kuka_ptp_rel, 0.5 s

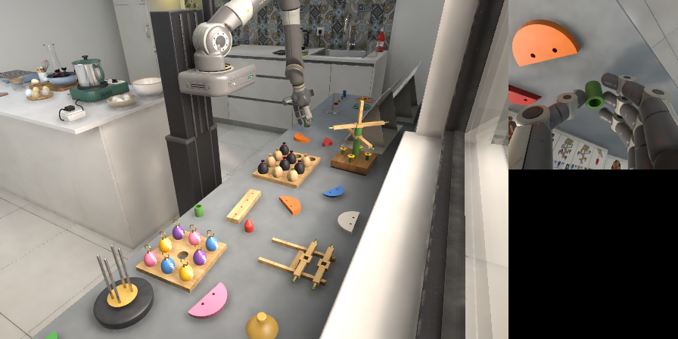R joints -65 52 3 117 -126 10 56, 274 466 868, 18 21 -96, -65 76 5, 23, tips 0 -22 175, 30 20 177, 0 24 179, -30 20 177. Torso joints 921. Base. Camera 840 -1044 1451, -45 76 -48, 87 49 -3

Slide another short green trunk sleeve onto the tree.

PTP_REL {A1 -5.76, A2 -9.39, A3 -10.85, A4 4.55, A5 7.71, A6 -10.61, A7 -1.82}
GRIP(8.1)
